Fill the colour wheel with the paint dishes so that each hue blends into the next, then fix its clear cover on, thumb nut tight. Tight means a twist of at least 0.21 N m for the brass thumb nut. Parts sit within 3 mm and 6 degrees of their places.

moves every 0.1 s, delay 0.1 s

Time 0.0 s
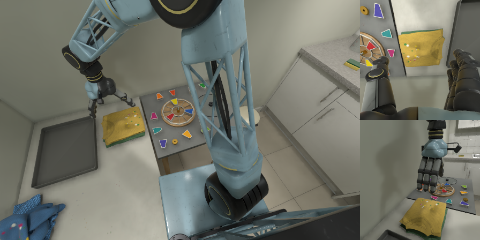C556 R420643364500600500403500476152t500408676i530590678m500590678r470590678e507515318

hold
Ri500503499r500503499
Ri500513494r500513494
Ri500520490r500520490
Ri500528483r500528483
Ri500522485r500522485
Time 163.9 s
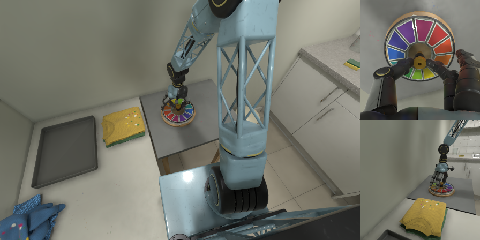C556 R498686402500600500402500517026t500474676i530595676m500523678r470598675e532523343

R500499500500515500500
R500500500500515500500
R500500500500515500500
R500499500500516500500
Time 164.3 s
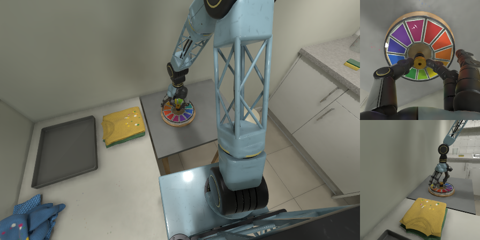C556 R498686402500600500408500540026t500474676i530595676m500523678r470598675e529523342

R500499499500515500500
R500500500500515500500
R500500500500515500500
R500499500500513500500
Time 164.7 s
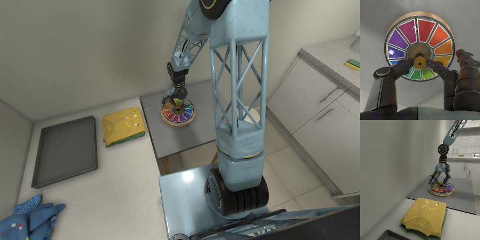C556 R498686402500600500420500560026t500474676i530595676m500523678r470598675e527523341

R500499500500507500500
hold
hold
R500500500500504500500
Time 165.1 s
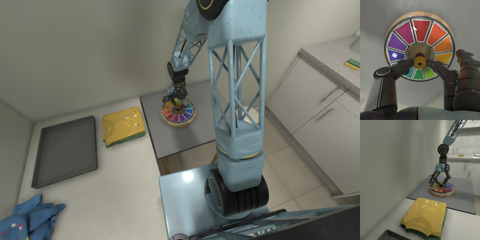C556 R498686402500600500424500565026t500474676i530595676m500523678r470598675e526522341

R500500500500515500500
R500499500500525500500
R500499500500529500500
R500500500500530500500
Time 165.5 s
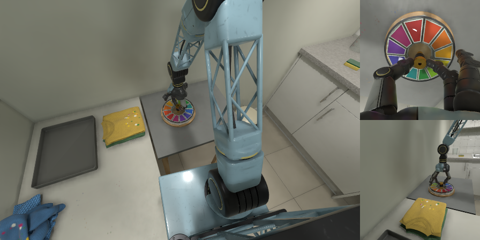C556 R498686402500600500448500586026t500474676i530595676m500523678r470598675e522522339

R500500500500530500500
R500500500500529500500
R500500500500529500500
R500499500500529500500
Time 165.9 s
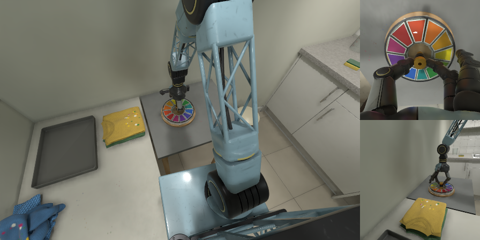C556 R498686402500600500492500600026t500474676i530595676m500523678r470598675e516523338

R500499500500529500500
R501500500500529500500
R501500500500529500500
R500500500500529500500
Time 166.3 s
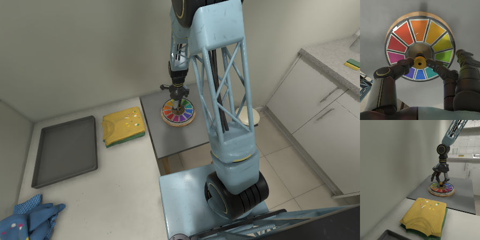C556 R498686402500600500536500593026t500474676i530595676m500523678r470598675e511523336

R500500500500529500500
R500499500500529500500
R500500499500530500500
R500500499500530500500
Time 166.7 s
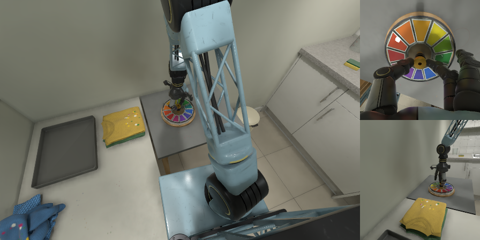C556 R498686402499600500573500568026t500474676i530595676m500523678r470598675e506524334

R500500500500530500500
R501500500500530500500
R501499500500530500500
R500500500500530500500
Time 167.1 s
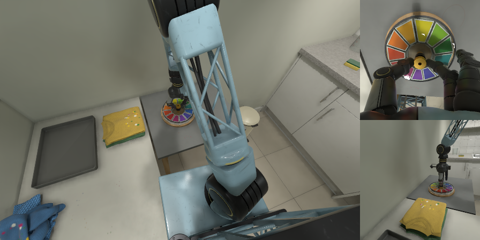C556 R498686402499600500596500528026t500474676i530595676m500523678r470598675e500525332

R500500500500531500500
R500499500500531500500
R501500499500531500500
R501500499500532500500
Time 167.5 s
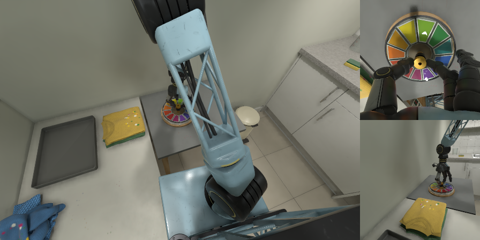C556 R498686402499600501598501480026t500474676i530595676m500523678r470598675e494527330

R500500500500532500500
R500500500500532500500
R500500500500533500500
R500500499500534500500
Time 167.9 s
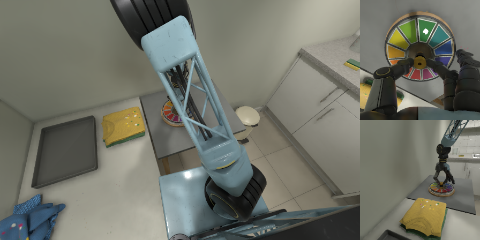C556 R498686402499600501576501435026t500474676i530595676m500523678r470598675e487529328

R500500499500534500500
R500500500500535500500
R500500500500535500500
R500500499500535500500
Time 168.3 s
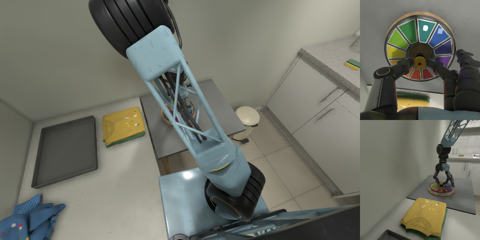C556 R498686402500600501533501405026t500474676i530595676m500523678r470598675e479533325

R500500499500535500500
R500500500500535500500
R500500500500527500500
R500500500500512500500
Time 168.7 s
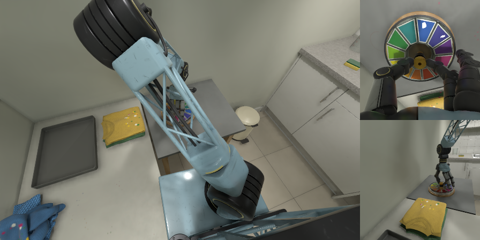C556 R498686402500600501484501401026t500474676i530595676m500523678r470598675e472537323

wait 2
R500500500500500500500t500503499m500495499
Rt500501500m500499500
Rt500499500m500501500
Rt500499500
Rt500499500m500501500
Rt500499500m500501500
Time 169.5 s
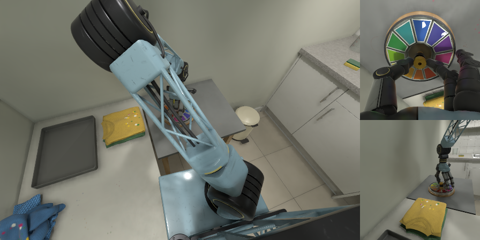C556 R498687402500600501482501402030t500472676i530595676m500525678r470598675e471537323

Rt500496500m500503500
hold
Rt500498500i500507497r500506497
Ri500517491m500502500r500515491
Ri500522486r500520487
Ri500519487r500517487
